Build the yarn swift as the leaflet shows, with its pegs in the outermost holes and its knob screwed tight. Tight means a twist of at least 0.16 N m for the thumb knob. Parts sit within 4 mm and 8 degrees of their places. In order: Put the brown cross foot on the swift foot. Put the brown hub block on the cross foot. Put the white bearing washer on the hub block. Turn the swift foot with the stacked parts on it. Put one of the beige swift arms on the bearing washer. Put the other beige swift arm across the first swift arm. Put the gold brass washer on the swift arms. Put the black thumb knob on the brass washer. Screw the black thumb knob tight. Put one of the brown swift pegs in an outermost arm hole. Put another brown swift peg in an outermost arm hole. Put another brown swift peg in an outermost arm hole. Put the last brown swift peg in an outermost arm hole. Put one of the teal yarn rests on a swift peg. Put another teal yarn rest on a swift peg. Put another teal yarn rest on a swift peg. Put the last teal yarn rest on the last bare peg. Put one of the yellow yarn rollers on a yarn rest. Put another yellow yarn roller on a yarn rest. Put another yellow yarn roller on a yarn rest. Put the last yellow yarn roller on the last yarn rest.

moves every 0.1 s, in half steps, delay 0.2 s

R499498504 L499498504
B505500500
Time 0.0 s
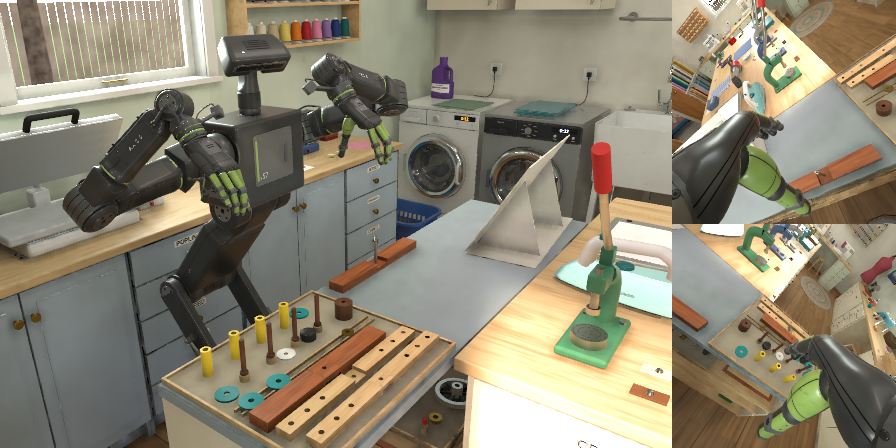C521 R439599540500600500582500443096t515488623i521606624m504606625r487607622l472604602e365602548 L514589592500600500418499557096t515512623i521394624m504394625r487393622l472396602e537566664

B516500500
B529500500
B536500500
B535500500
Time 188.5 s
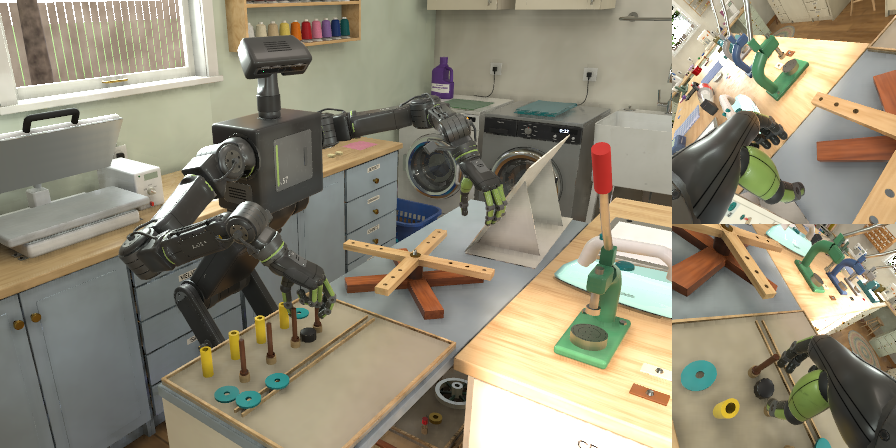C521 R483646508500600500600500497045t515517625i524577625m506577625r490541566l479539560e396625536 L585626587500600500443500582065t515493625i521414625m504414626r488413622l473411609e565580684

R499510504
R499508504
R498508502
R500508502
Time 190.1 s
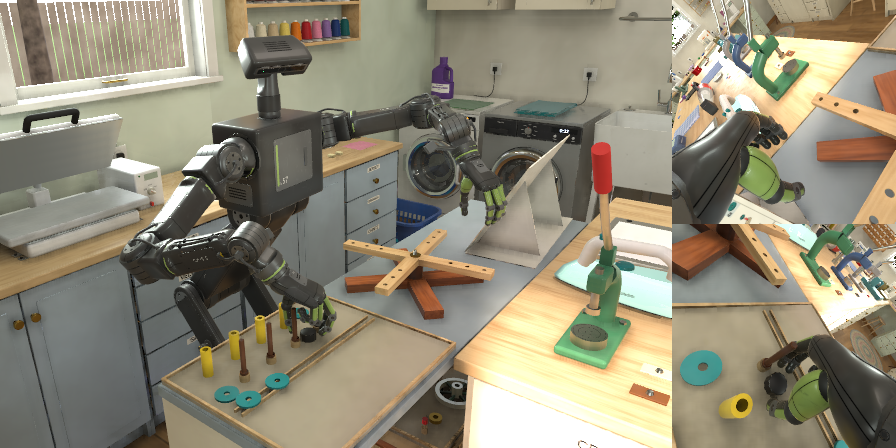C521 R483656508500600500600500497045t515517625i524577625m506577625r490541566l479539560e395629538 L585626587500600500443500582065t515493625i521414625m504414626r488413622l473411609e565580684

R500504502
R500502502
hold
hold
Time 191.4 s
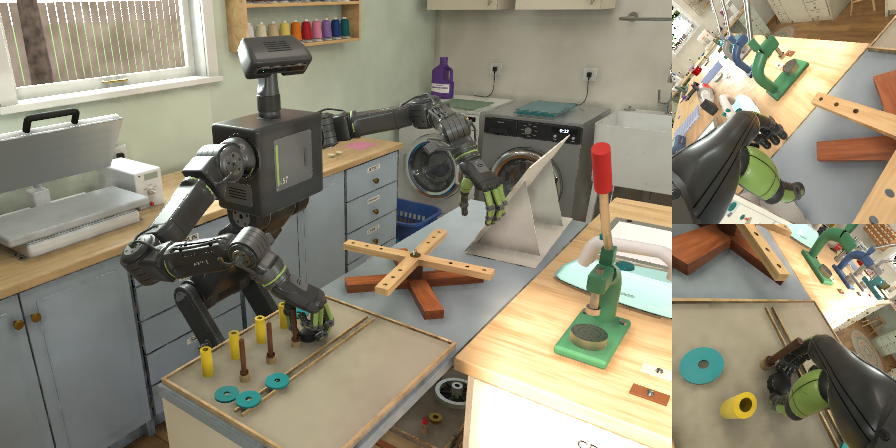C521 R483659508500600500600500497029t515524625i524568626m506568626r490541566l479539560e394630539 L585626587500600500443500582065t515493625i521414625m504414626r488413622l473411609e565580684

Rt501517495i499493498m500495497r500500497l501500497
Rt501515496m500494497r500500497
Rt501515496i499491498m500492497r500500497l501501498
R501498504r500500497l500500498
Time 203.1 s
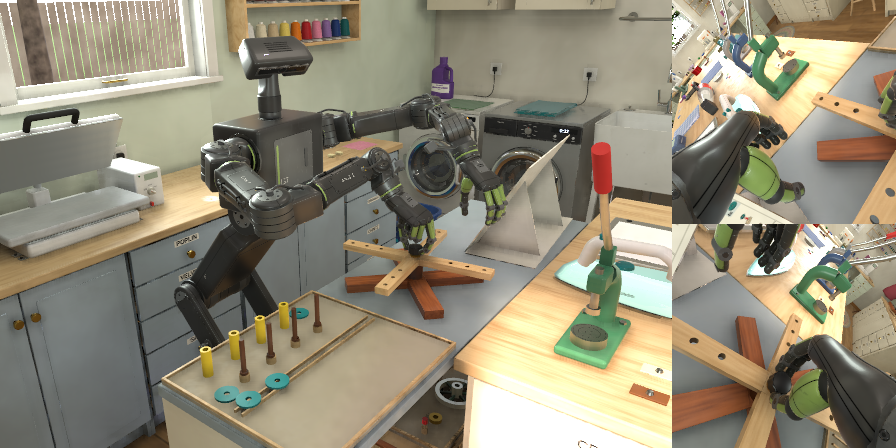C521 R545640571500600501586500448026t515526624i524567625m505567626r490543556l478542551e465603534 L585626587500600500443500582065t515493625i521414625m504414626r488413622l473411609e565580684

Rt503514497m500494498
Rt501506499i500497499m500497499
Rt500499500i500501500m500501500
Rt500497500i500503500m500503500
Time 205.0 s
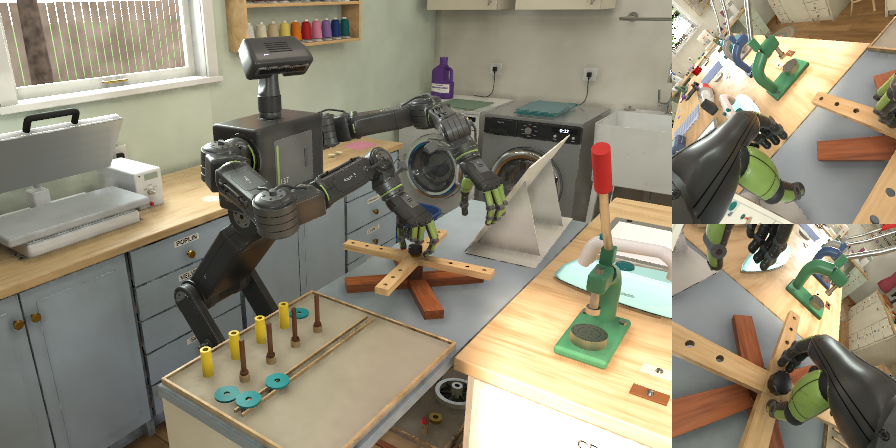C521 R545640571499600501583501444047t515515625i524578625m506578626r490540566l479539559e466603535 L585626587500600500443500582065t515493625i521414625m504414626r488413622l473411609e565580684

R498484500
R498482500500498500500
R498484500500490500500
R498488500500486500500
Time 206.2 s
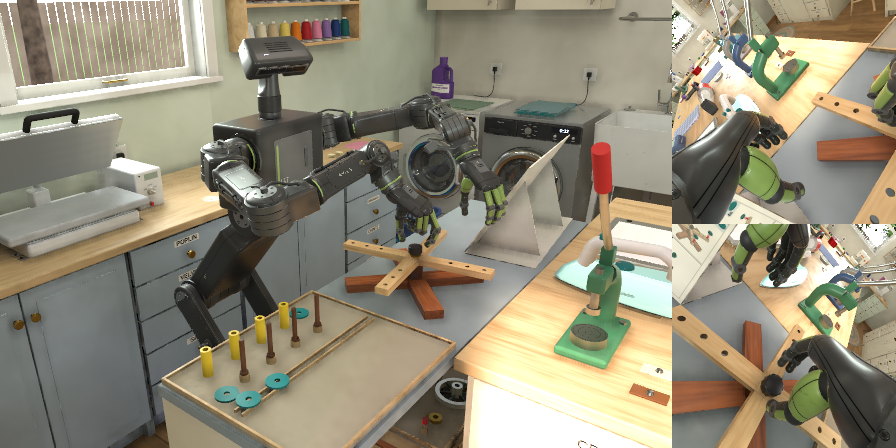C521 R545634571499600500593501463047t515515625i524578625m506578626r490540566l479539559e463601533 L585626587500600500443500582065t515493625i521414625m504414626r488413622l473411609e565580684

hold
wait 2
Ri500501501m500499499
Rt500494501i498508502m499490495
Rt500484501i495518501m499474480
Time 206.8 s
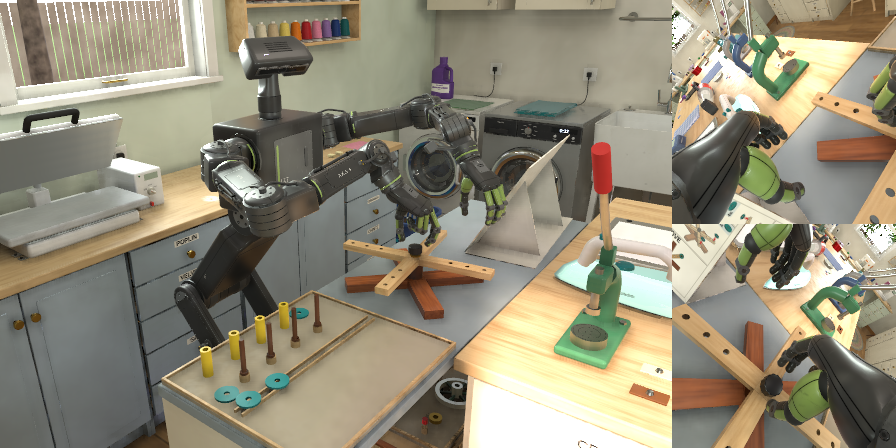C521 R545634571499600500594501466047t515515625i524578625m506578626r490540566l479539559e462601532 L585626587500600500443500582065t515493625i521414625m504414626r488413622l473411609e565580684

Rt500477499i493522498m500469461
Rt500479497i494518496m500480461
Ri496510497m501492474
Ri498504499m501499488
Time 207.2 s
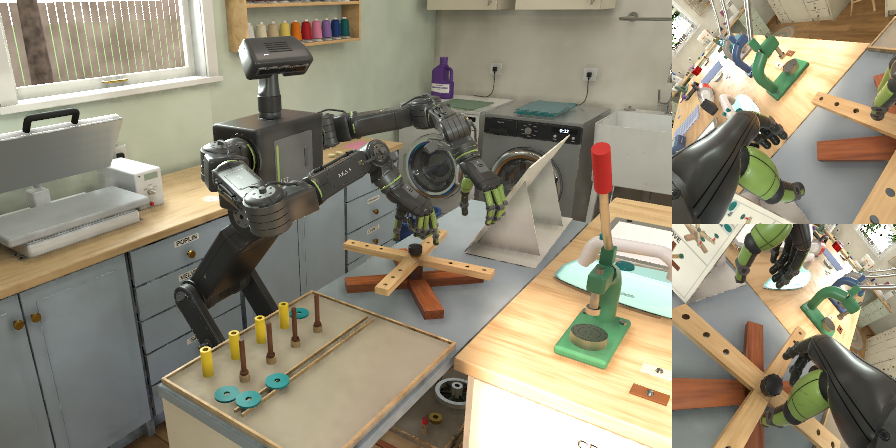C521 R545634571499600500594501466061t515496625i518599626m505547595r490540566l479539559e462601532 L585626587500600500443500582065t515493625i521414625m504414626r488413622l473411609e565580684

Rm500499494
hold
hold
Rt500517502i500489502m500500499
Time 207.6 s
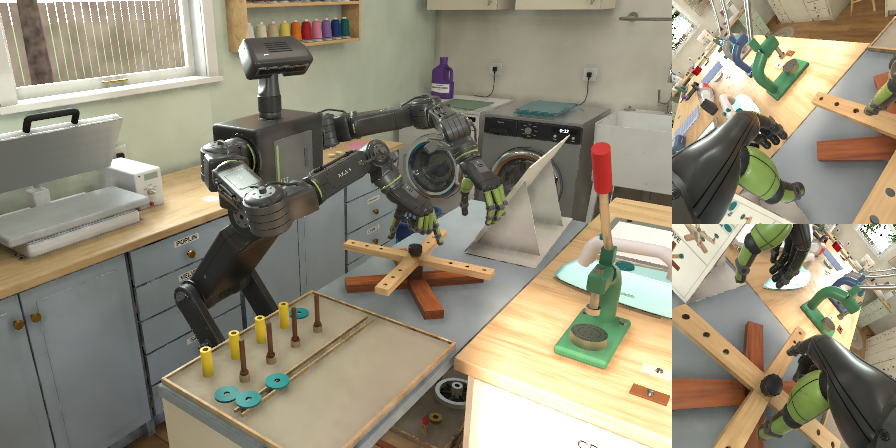C521 R545634571499600500594501466072t515488623i515606624m506544575r490540566l479539559e462601532 L585626587500600500443500582065t515493625i521414625m504414626r488413622l473411609e565580684

R498500502500498500500
R498500502500496500500t500515501i500486501
R498502500500494500500t500511500i500489500
R498504500500492500500t500512500i500490500
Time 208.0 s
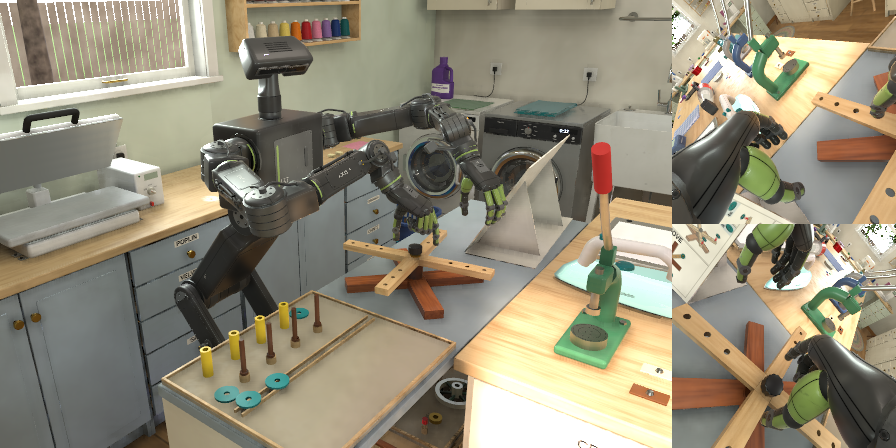C521 R545634571499600500594501467052t515502625i516595626m506544574r490540566l479539559e462601532 L585626587500600500443500582065t515493625i521414625m504414626r488413622l473411609e565580684

R496506501500490500500t500506500i500490500
R496508501502488498500t500504500i500491500
R498508500502488498500t500502500i500497500
R498508500500488500500i500497500e491500495
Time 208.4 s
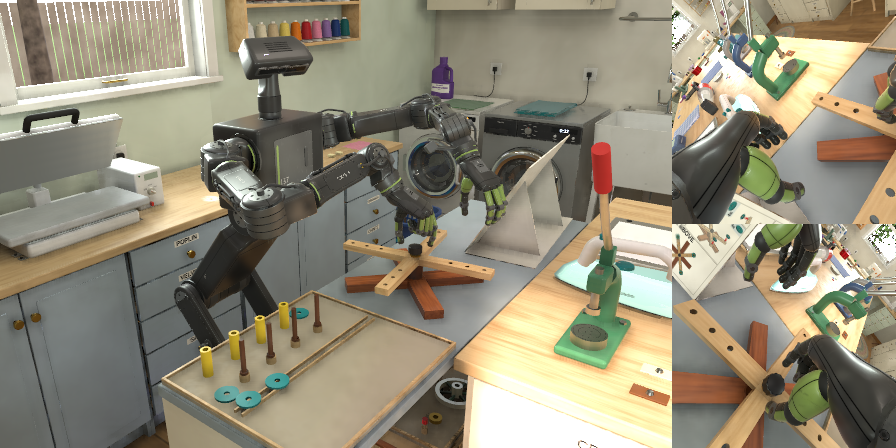C521 R545636571499600500596501474034t515513625i516581626m506544574r490540566l479539559e461602532 L585626587500600500443500582065t515493625i521414625m504414626r488413622l473411609e565580684

R498508500500486500500t500498500
R498506500500488500500t500503499i500494499r500500499
R498508502500490500500t500500499i500499500
R498506502500490500500t500502500i499501500
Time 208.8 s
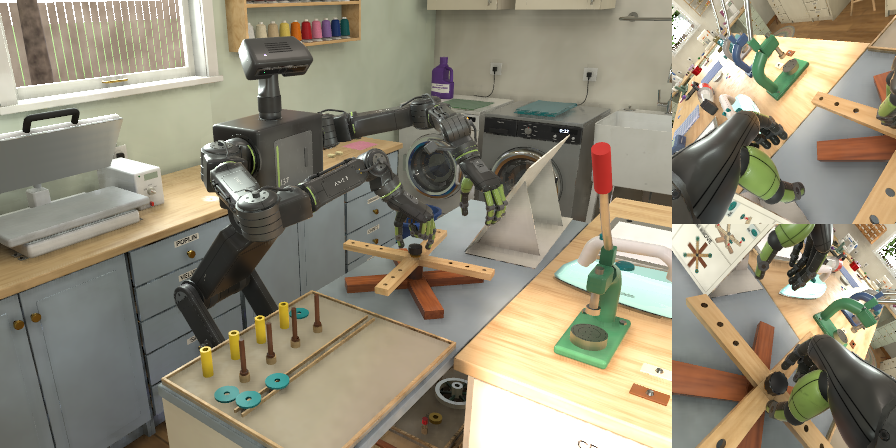C521 R545638571500600500599500483031t515514625i516577626m506544574r490540566l479539559e459603531 L585626587500600500443500582065t515493625i521414625m504414626r488413622l473411609e565580684

R498504502500490500500
R498502500
R498500500500498500500
R498500500500498500500
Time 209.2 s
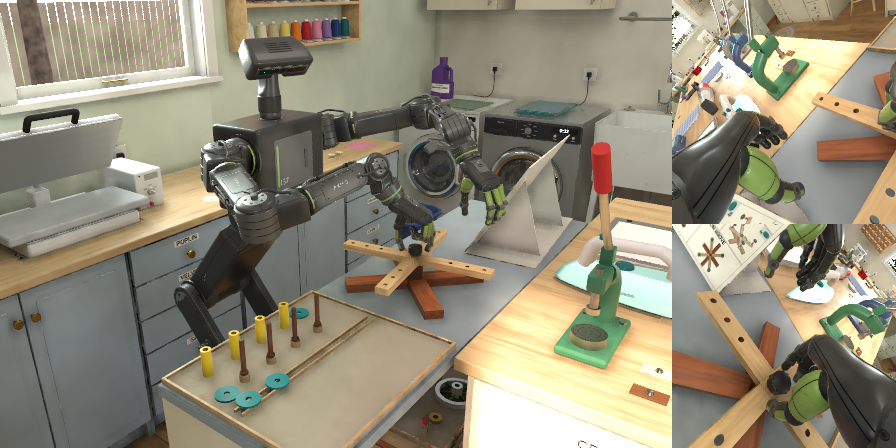C521 R545639571499600500600501491029t515516624i515577626m506544574r490540566l479539559e458604530 L585626587500600500443500582065t515493625i521414625m504414626r488413622l473411609e565580684

hold
R498498502
hold
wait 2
Rt500505500i500494500
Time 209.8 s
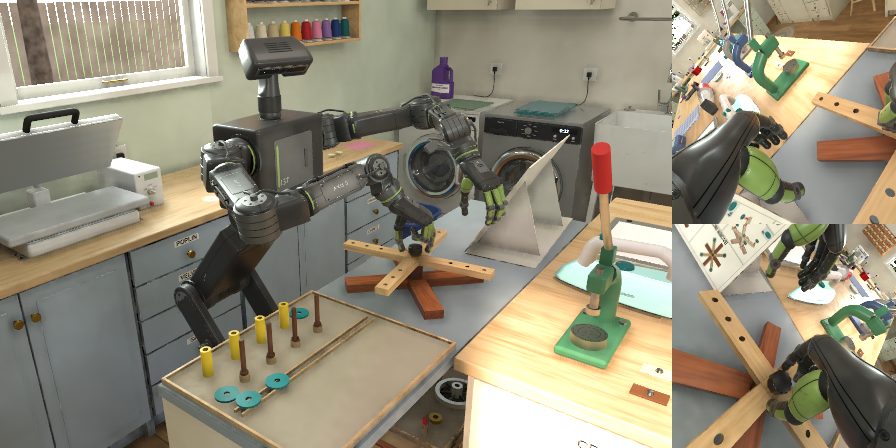C521 R545640571499600500600501491029t515516625i515577626m506544574r490540566l479539559e458604530 L585626587500600500443500582065t515493625i521414625m504414626r488413622l473411609e565580684

hold
Rt500505500i500494500
Rt500504500i500494500
Rt500504500i500494500
Rt500505500i500498500
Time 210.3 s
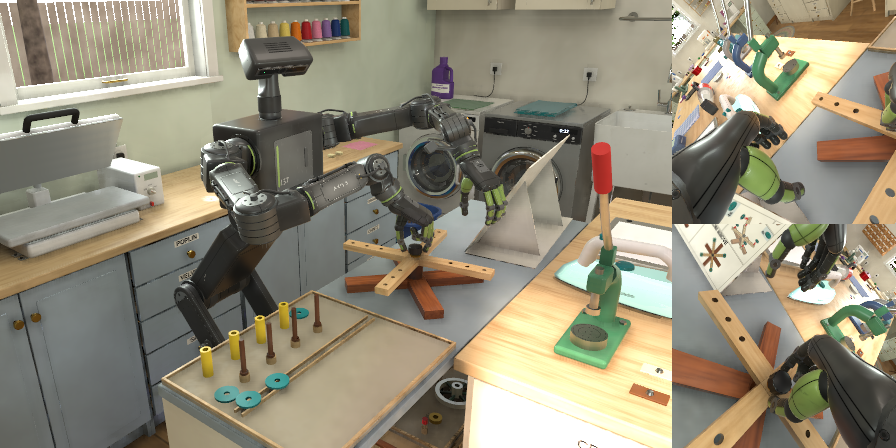C521 R545640571499600500600501491021t515521625i515571626m506544574r490540566l479539559e458604530 L585626587500600500443500582065t515493625i521414625m504414626r488413622l473411609e565580684

Rt500505500i500499499
Rt500502500i501494499
Rt500505499i501489498m500500499r500500499l500500499
Rt500508498i501487498m500500497r500500497l500500497
Ri501488497l501500497
Rt501508498m500500497r500500497
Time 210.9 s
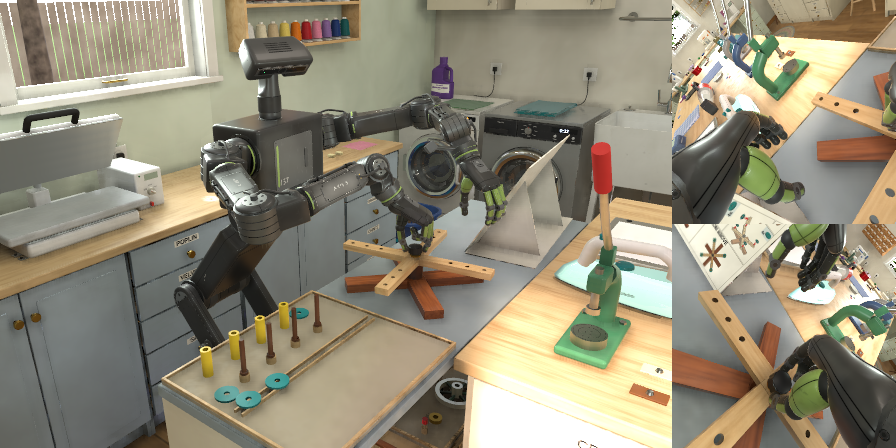C521 R545640571499600500600501491017t515525625i515570626m506544574r490540565l479539559e458604530 L585626587500600500443500582065t515493625i521414625m504414626r488413622l473411609e565580684

R496498501m500500497r500500497l501501498
Rm500500497l500500498
Rm500500497r500500497l500500498
Rm500500497l500500498
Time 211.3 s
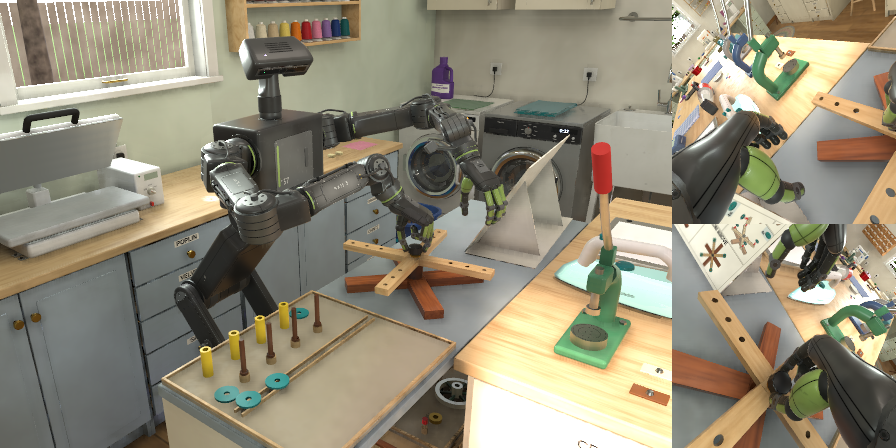C521 R545640571499600500600501492016t515525624i515569626m506544569r491540561l479539555e458604530 L585626587500600500443500582065t515493625i521414625m504414626r488413622l473411609e565580684

Rm500500497r499500497l500501498
hold
Rm500500497r500501498l500501499
hold
hold
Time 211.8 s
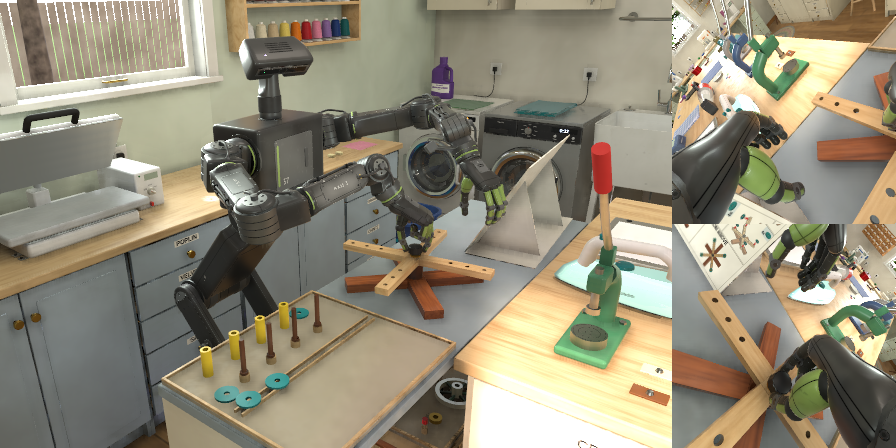C521 R545640571499600500600501492016t515525624i515569626m506544566r490540558l479540553e458604530 L585626587500600500443500582065t515493625i521414625m504414626r488413622l473411609e565580684

Rm500501499r499501499l500501499
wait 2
Rt500504499i500496499m500499502r500499501l500499501
Rt500496500i500504500m500499503r501499503l501499502
Rt498495500i502504500m500499503l501499503
Rt492497500i508502500m500500502r500500503
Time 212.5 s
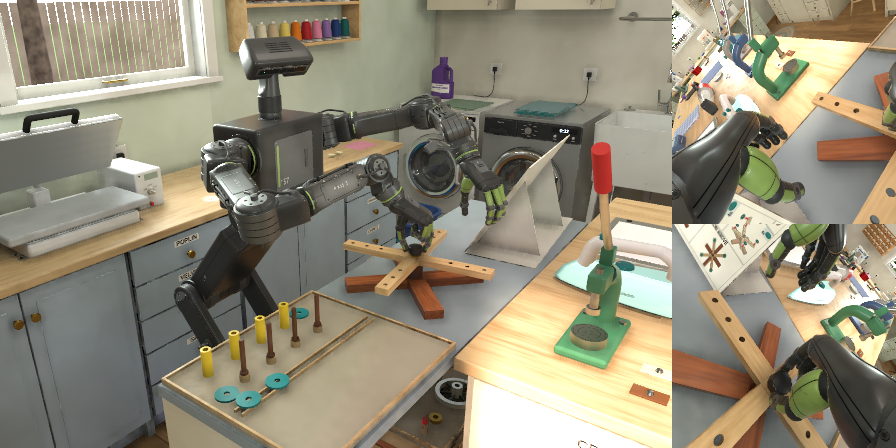C521 R545640571499600500600501492017t515525624i515569626m506544563r490541557l478541551e458604530 L585626587500600500443500582065t515493625i521414625m504414626r488413622l473411609e565580684

Rt485502500i514497500m500500502l500500502
Rt483508500i516493500m500500502r500500502
Rt488509500i511491500m500500502l500500501
Rt497510500i503491499
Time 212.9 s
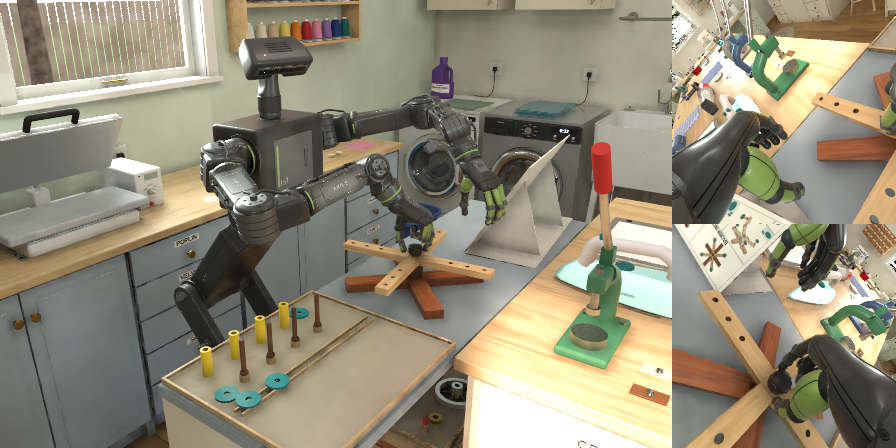C521 R545640571499600500600501491021t507521624i523572626m506544566r490540560l479540554e458604530 L585626587500600500443500582065t515493625i521414625m504414626r488413622l473411609e565580684

Rt505511500i496490499m500500501r500500501l500500501
Rt509511500i494490498m500500501
Rt509506500i494492498
Rt509505500i495493498
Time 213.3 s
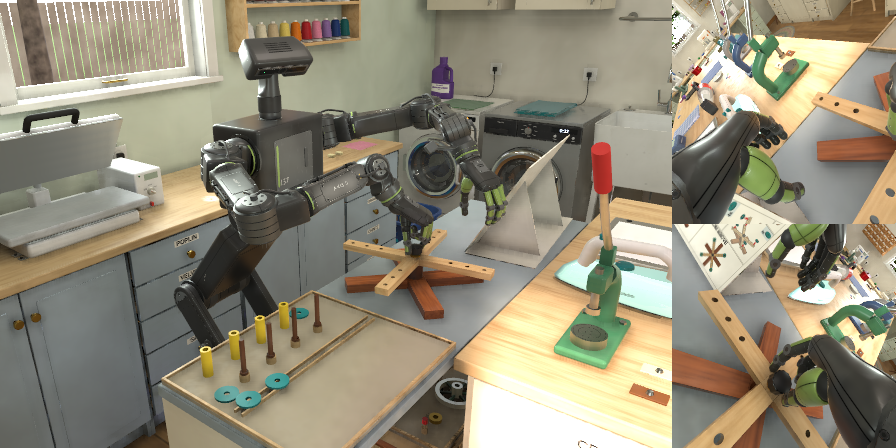C521 R545640571499600500600501491005t497532625i533562626m506544568r490540562l479540555e458604530 L585626587500600500443500582065t515493625i521414625m504414626r488413622l473411609e565580684

Rt510504499i494494497r500500501l501500501
Rt511504499i493494497m500500501
Rt511504498i491494497
Rt512505498i491493497
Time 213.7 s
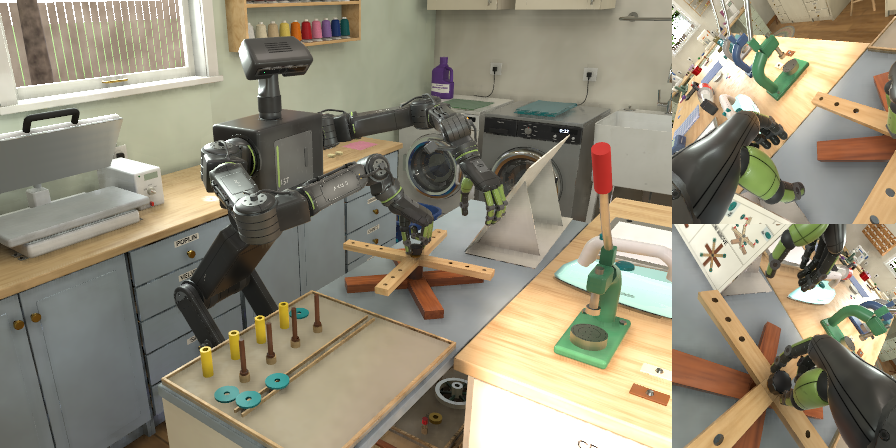C521 R545640571499600500600501492006t500532625i530563626m506544569r490540562l479540556e458604530 L585626587500600500443500582065t515493625i521414625m504414626r488413622l473411609e565580684

Rt512507498i492492498
Rt511508498i494491498
Rt509510498i495490498
Rt504498500i497500500
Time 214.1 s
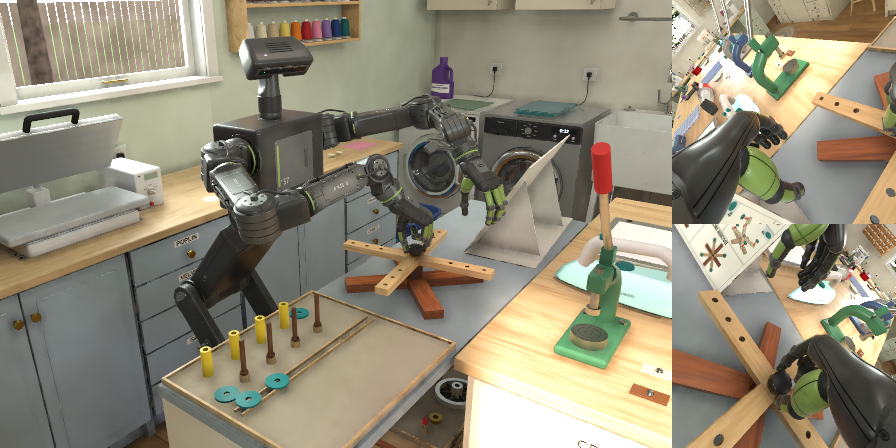C521 R545640571499600500600501492014t509526624i520568626m506544570r490540563l479540557e458604530 L585626587500600500443500582065t515493625i521414625m504414626r488413622l473411609e565580684

Rt501495500i499503500
Ri501504500
Rt495497500i505502500
Rt488501500i512498500
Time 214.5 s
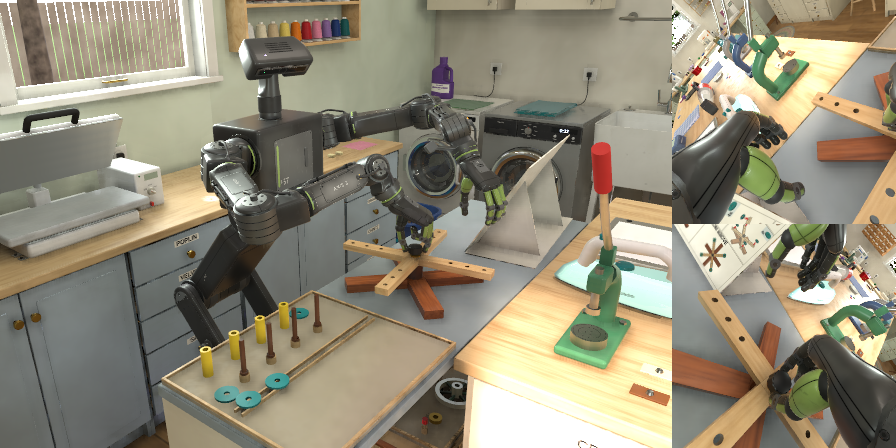C521 R545640571499600500600501492018t515524625i515571626m506544570r490540563l479540557e458604530 L585626587500600500443500582065t515493625i521414625m504414626r488413622l473411609e565580684

Rt483506500i516494500
Rt485509499i514492499
Rt493509500i506491499
Rt502510500i498490499
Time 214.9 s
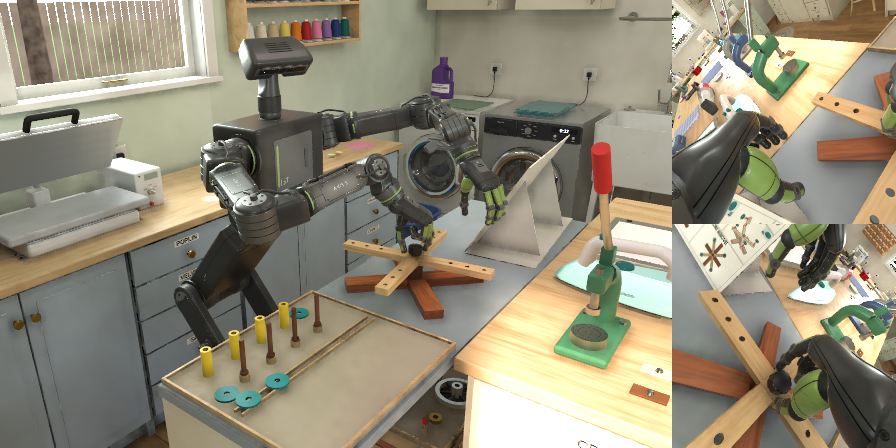C521 R545640571499600500600501491019t503523625i527570626m506544570r490540563l479540557e458604530 L585626587500600500443500582065t515493625i521414625m504414626r488413622l473411609e565580684

Rt508511500i494489498
Rt509507500i494492498
Rt509505500
Ri494494498
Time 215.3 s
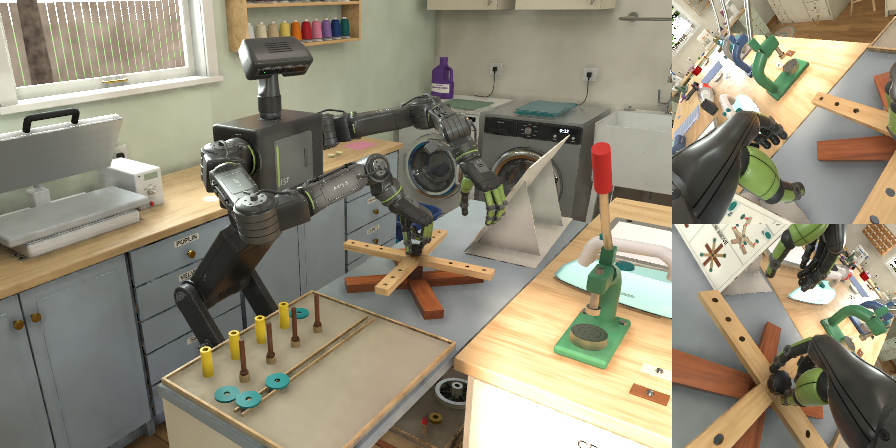C521 R545640571499600500600501491005t498533625i532562626m506544570r490540563l479540557e458604530 L585626587500600500443500582065t515493625i521414625m504414626r488413622l473411609e565580684

Rt510504499i493494497
Rt511504498i492494497
Rt512505498i492494497
Rt512506498i492493498
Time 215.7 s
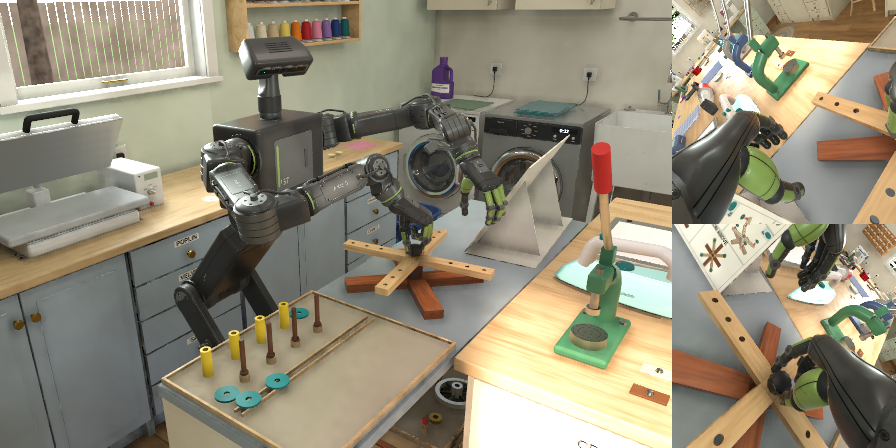C521 R545640571499600500600501492008t501531625i529564626m506544570r490540563l479540557e458604530 L585626587500600500443500582065t515493625i521414625m504414626r488413622l473411609e565580684

Rt512508498i493492498
Rt510509498i494491498
Rt505499500i496500500
Rt502497500i498502500
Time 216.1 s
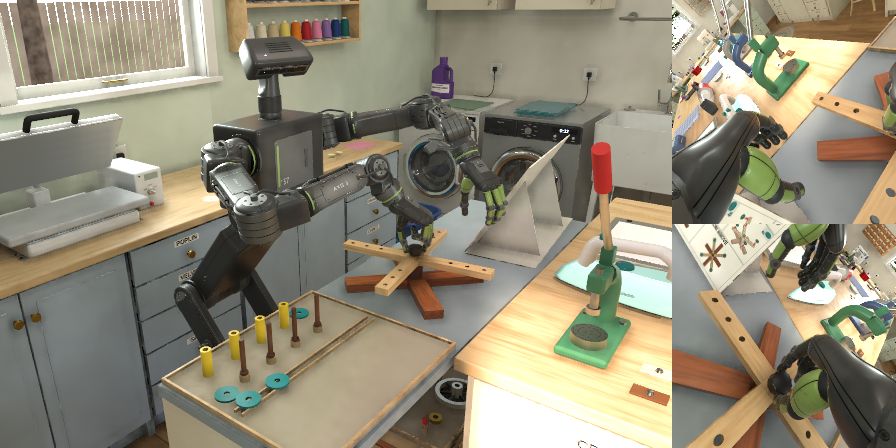C521 R545640571499600500600501492015t510526625i519569626m506544570r490540563l479540557e458604530 L585626587500600500443500582065t515493625i521414625m504414626r488413622l473411609e565580684

Rt501495500i499504500
Rt498496500i503503500
Rt490499500i509500500
Rt484504500i515495500
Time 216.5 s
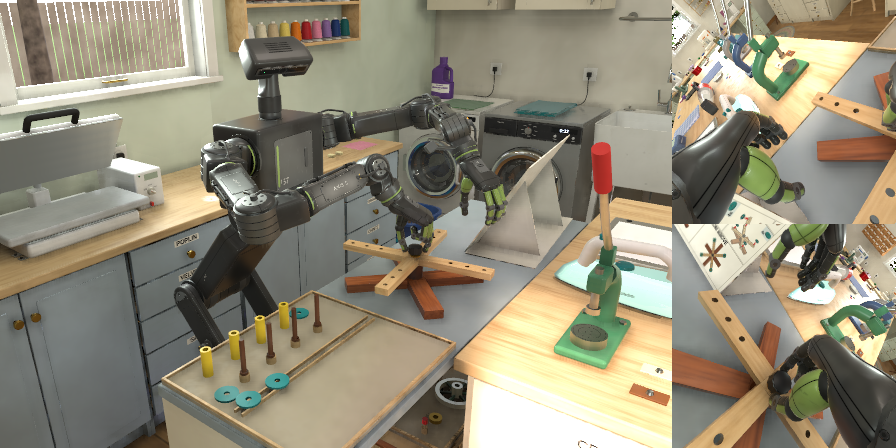C521 R545640571499600500600501492019t515523625i515571626m506544570r490540563l479540557e458604530 L585626587500600500443500582065t515493625i521414625m504414626r488413622l473411609e565580684

Rt483509499i515492499
Rt490510499i509491499
Rt499510500i501491499
Rt506510500i495490498
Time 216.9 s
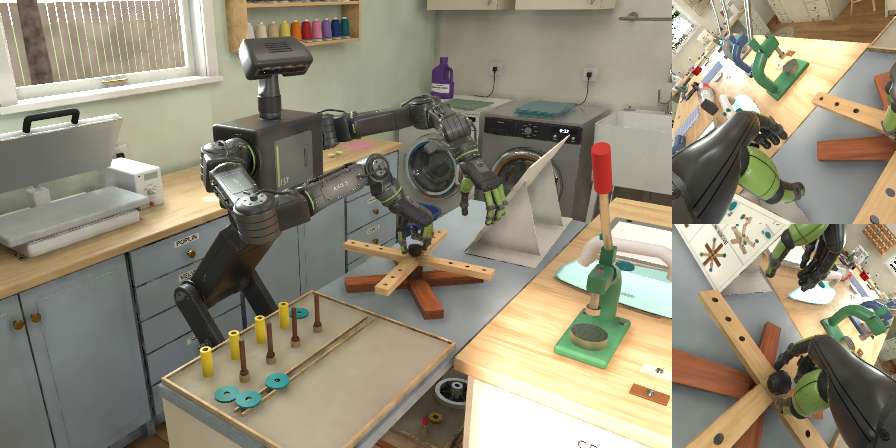C521 R545640571499600500600501491019t502523625i528570626m506544570r490540563l479540557e458604530 L585626587500600500443500582065t515493625i521414625m504414626r488413622l473411609e565580684

Rt509510500i494490498
Rt509505500i495493498
Rt509504500i495494498
Rt510504500i494494498
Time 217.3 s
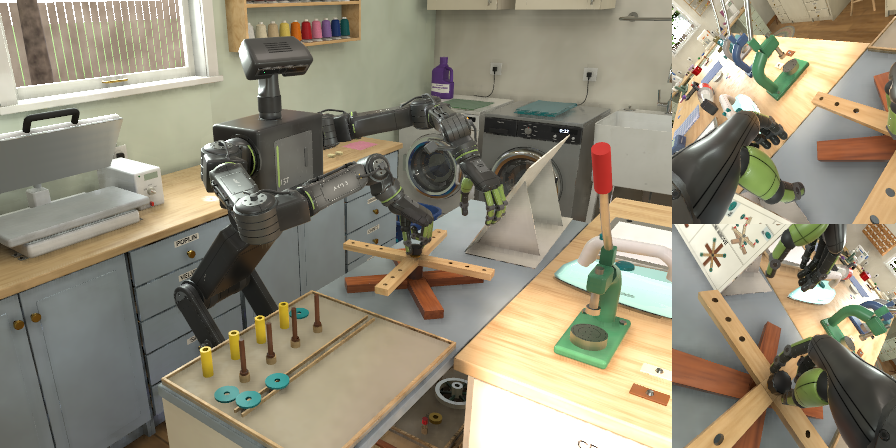C521 R545640571499600500600501491004t498533625i531562625m506544570r490540563l479540557e458604530 L585626587500600500443500582065t515493625i521414625m504414626r488413622l473411609e565580684

Rt511504499i493494498
Rt512505498i492494497
Rt512505498i491494497
Rt512507498i492493497
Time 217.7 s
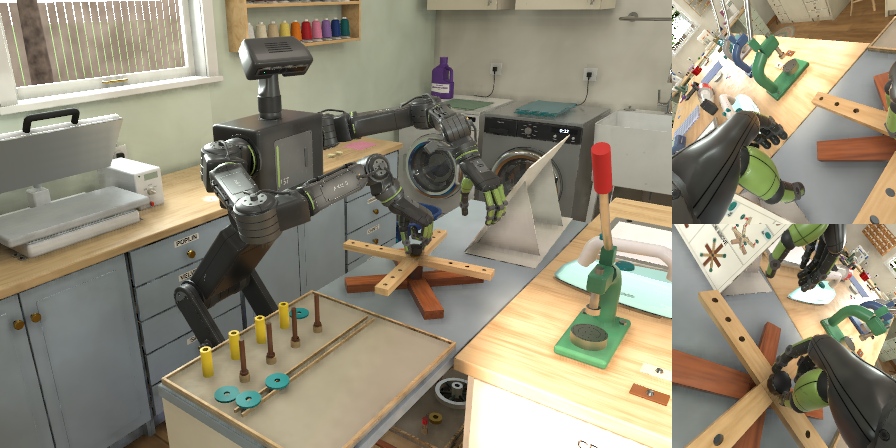C521 R545640571499600500600501492008t502530625i528564626m506544570r490540563l479540557e458604530 L585626587500600500443500582065t515493625i521414625m504414626r488413622l473411609e565580684

Rt511508498i494491498
Ri496490498
Rt503498500i497501500
Rt501495500i499504500
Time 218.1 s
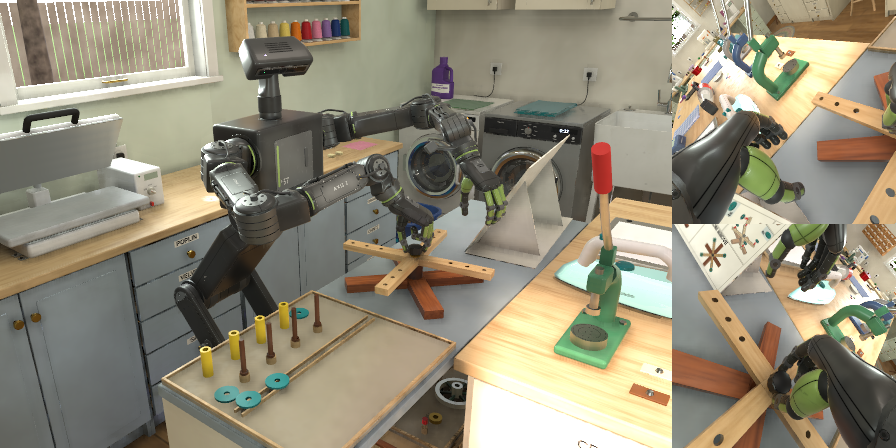C521 R545640571499600500600501492015t512526625i518569626m506544570r490540563l479540557e458604530 L585626587500600500443500582065t515493625i521414625m504414626r488413622l473411609e565580684

Rt499495500i501504500
Rt493497500i506502500
Rt486502500i513497500
Rt483507500i517493500
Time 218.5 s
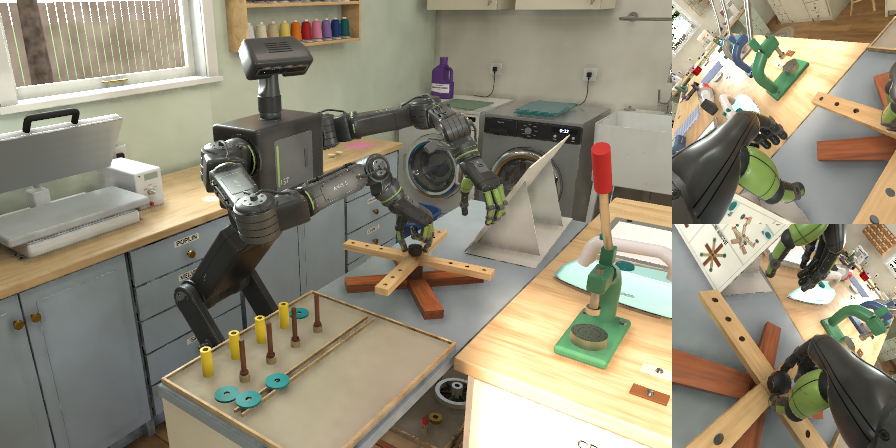C521 R545640571499600500600501491021t515522625i515572626m506544570r490540563l479540557e458604530 L585626587500600500443500582065t515493625i521414625m504414626r488413622l473411609e565580684

Rt487510499i513491499
Rt496510499i505491499
Rt504510500i497490499
Rt508510500i493490498
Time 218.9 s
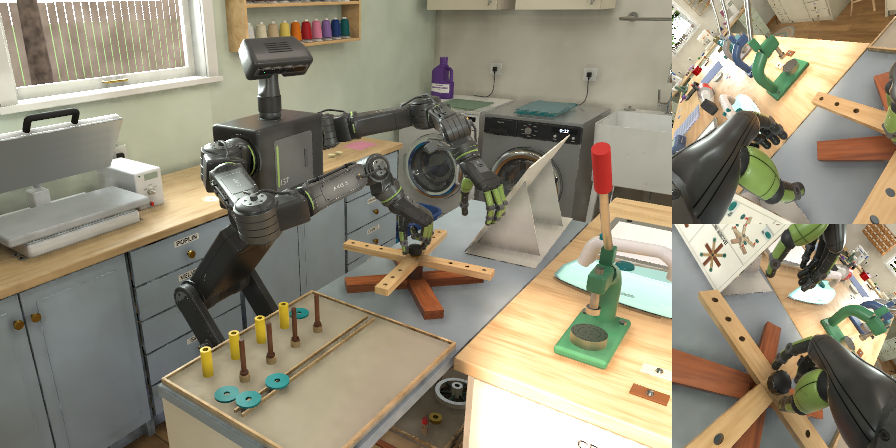C521 R545640571499600500600501491016t499525625i531568626m506544570r490540563l479540557e458604530 L585626587500600500443500582065t515493625i521414625m504414626r488413622l473411609e565580684

Rt509506500
Ri494494498
Rt509504500i494494498
Rt510504499i493495497
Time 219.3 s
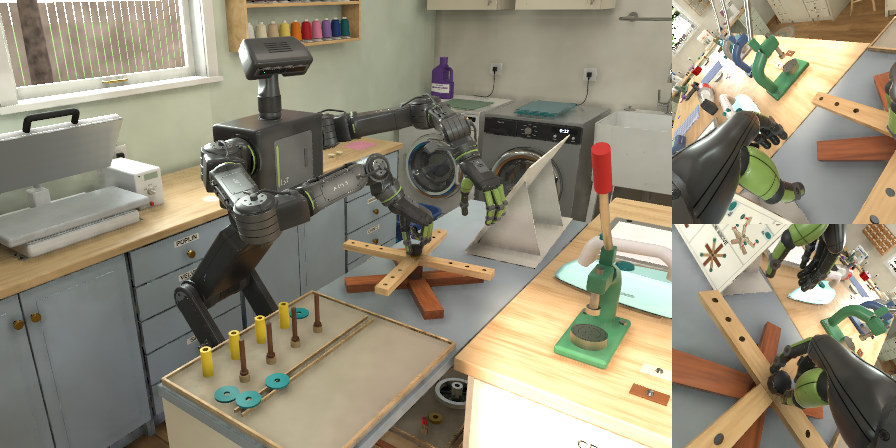C521 R545640571499600500600501491004t499533625i531561626m506544570r490540563l479540557e458604530 L585626587500600500443500582065t515493625i521414625m504414626r488413622l473411609e565580684

Rt511505499i492494498
Rt512505498i492494497
Rt512506498i492493498
Rt511508498i493492498
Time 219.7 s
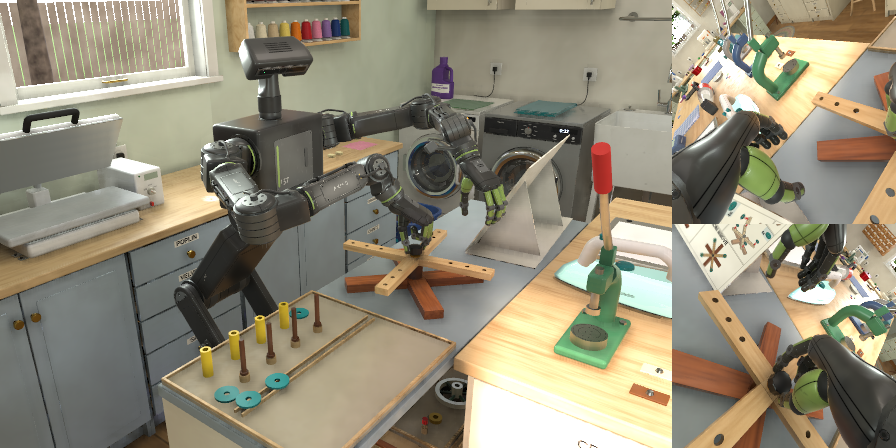C521 R545640571499600500600501492009t502530625i527565626m506544570r490540563l479540557e458604530 L585626587500600500443500582065t515493625i521414625m504414626r488413622l473411609e565580684

Rt509509498i495491498
Rt504499500i497501500
Rt502496500i499503500
Rt501495500i500504500
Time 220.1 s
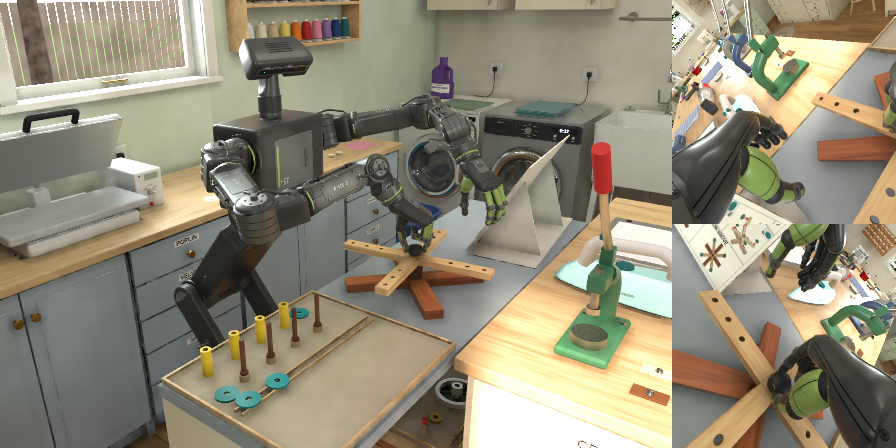C521 R545640571499600500600501492015t514526625i516569626m506544570r490540563l479540557e458604530 L585626587500600500443500582065t515493625i521414625m504414626r488413622l473411609e565580684

Rt496496500i504503500
Rt488500500i510499500
Rt483505500i516495500
Rt484509499i515492499
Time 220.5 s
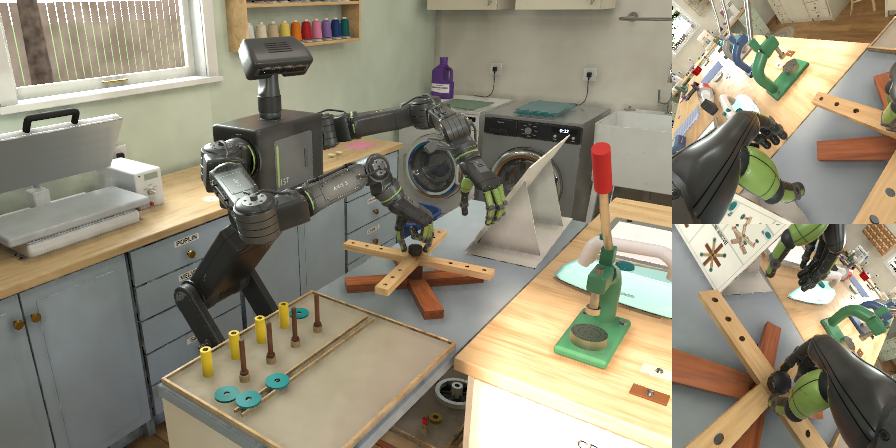C521 R545640571499600500600501491022t515521625i516573626m506544570r490540563l479540557e458604530 L585626587500600500443500582065t515493625i521414625m504414626r488413622l473411609e565580684

Rt492509499i508491499
Rt501510500i500491499
Rt507511500i494489498
Rt508510500i493490498
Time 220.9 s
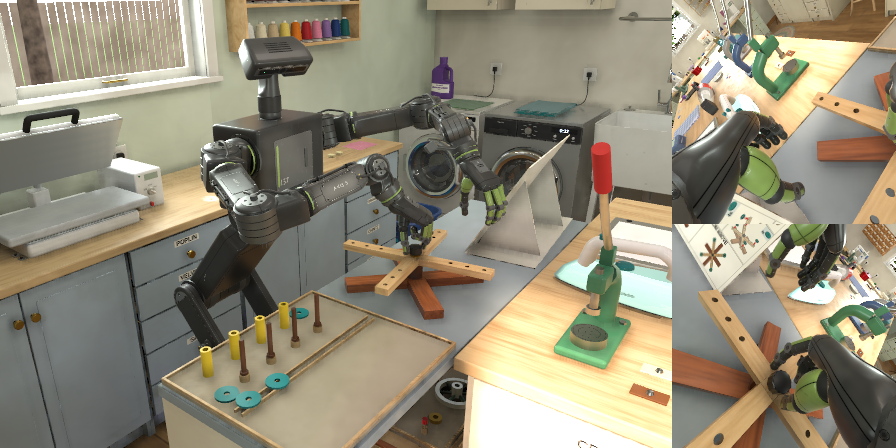C521 R545640571499600500600501491011t496528624i534565625m506544570r490540563l479540557e458604530 L585626587500600500443500582065t515493625i521414625m504414626r488413622l473411609e565580684

Rt508505500i494493498
R498500500t509504500i494494498
Rt511504500i494494498
Rt511505499i493495498
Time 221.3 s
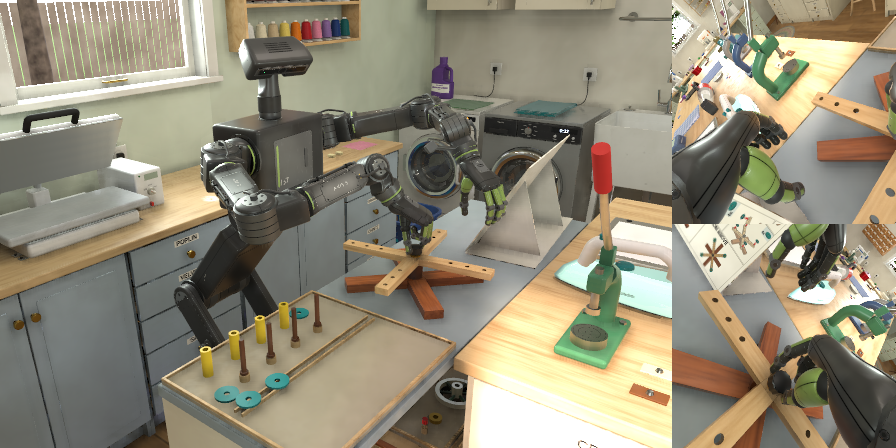C521 R545640571499600500600501492004t498533625i531561626m506544570r490540563l479540557e458604530 L585626587500600500443500582065t515493625i521414625m504414626r488413622l473411609e565580684

Rt512505498i492494497
Rt512506498i492493497
Rt511507497i492492497
Rt510508498i494491498
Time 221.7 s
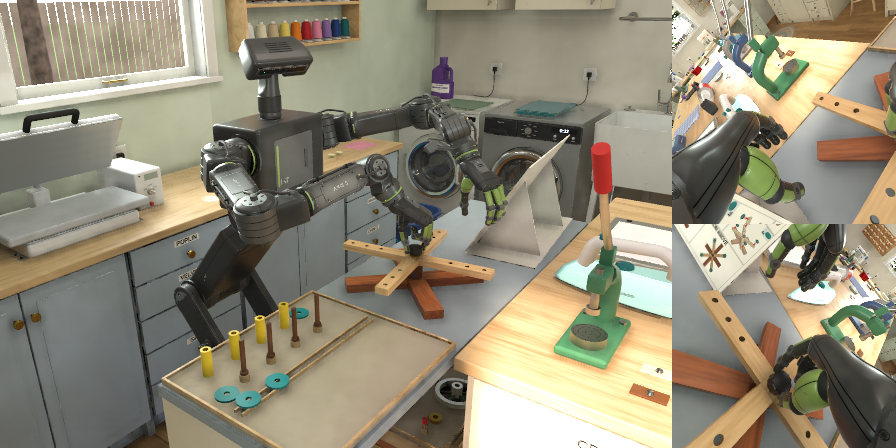C521 R545640571499600500600501492011t505529625i525566626m506544570r490540563l479540557e458604530 L585626587500600500443500582065t515493625i521414625m504414626r488413622l473411609e565580684

Ri496491498
Rt502497500i498502500
Rt500494500i499505500
Rt498495500i502504500
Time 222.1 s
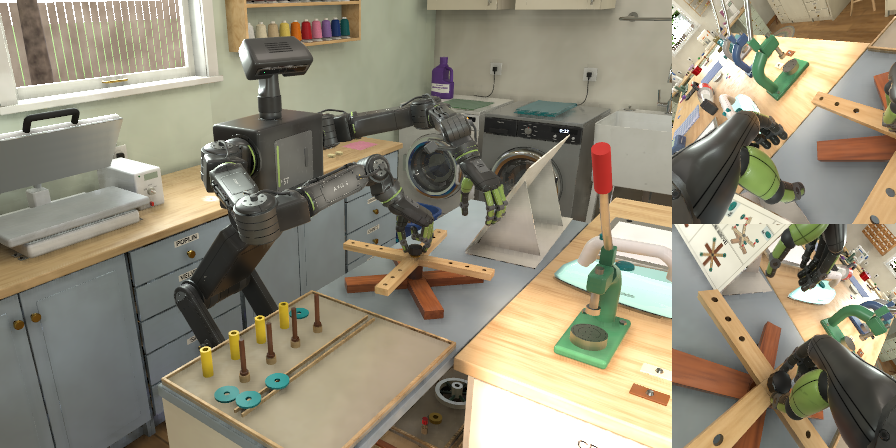C521 R545640571499600500600501492015t514526625i516569626m506544570r490540563l479540557e457604530 L585626587500600500443500582065t515493625i521414625m504414626r488413622l473411609e565580684

Rt492498500i508501500
Rt485503500i514496500
Rt483508500i516492500
Rt488509500i511491500
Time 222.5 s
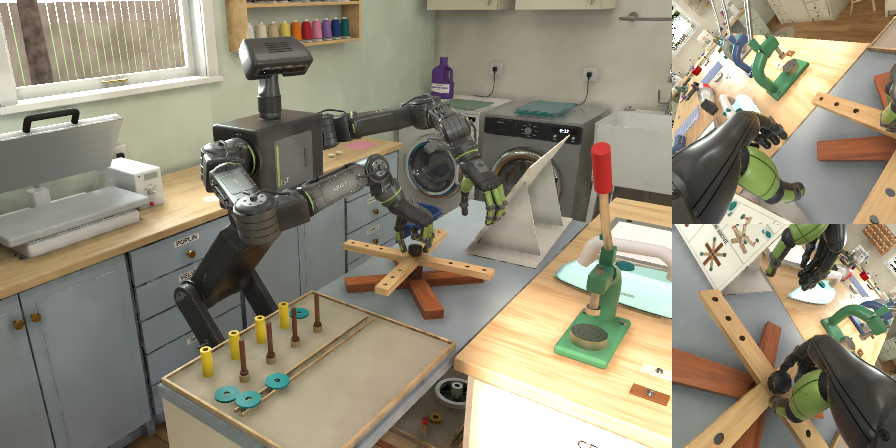C521 R545640571499600500600501491022t512521625i518573626m506544570r490540563l479540557e457604530 L585626587500600500443500582065t515493625i521414625m504414626r488413622l473411609e565580684

Rt498510499i503491499
Rt505511499i496490498
Rt508511500i493490498
Rt508505500i494493498
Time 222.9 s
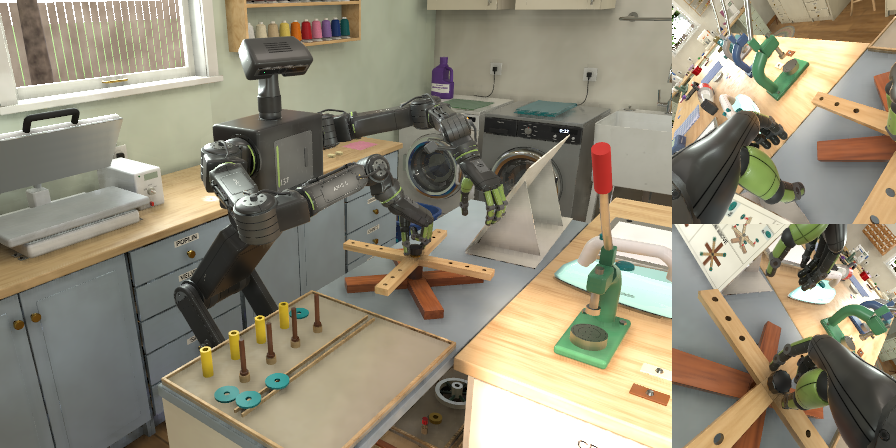C521 R545640571499600500600501491008t496530624i534563626m506544570r490540563l479540557e457604530 L585626587500600500443500582065t515493625i521414625m504414626r488413622l473411609e565580684

Rt509504500
Rt510504500i494494498
Rt511504499i493494497
Rt511504498i492494497
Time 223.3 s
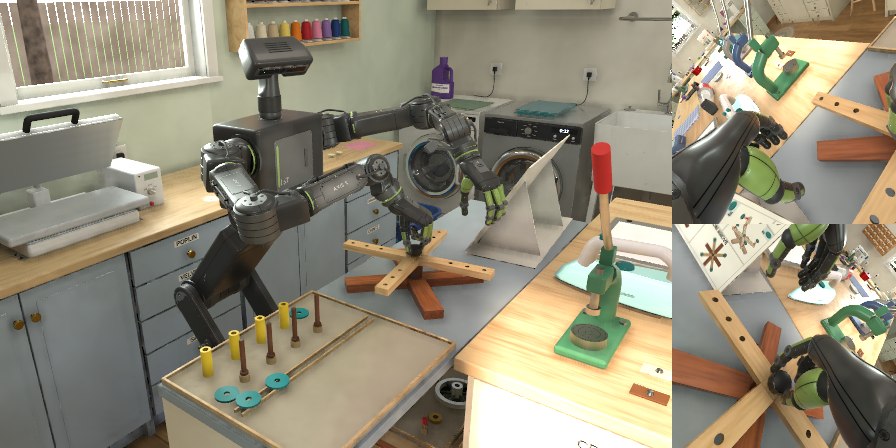C521 R545640571499600500600501492005t499532624i531562626m506544570r490540563l479540557e458604530 L585626587500600500443500582065t515493625i521414625m504414626r488413622l473411609e565580684

Rt512505498i492493497
Rt511506498i492492497
Rt510508498i493492498
Rt509509498i495491498
